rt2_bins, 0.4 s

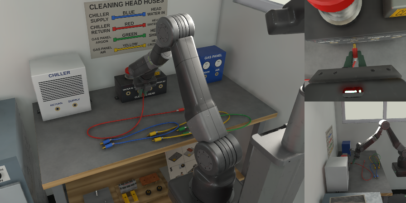R 680 14 62, 38 -1 -93, -2 -100 0, 15. Base. Camera -444 474 802, 76 -35 -54, -42 -91 0

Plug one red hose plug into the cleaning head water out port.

0 138 128 128 128 128 128 255 128 128 128
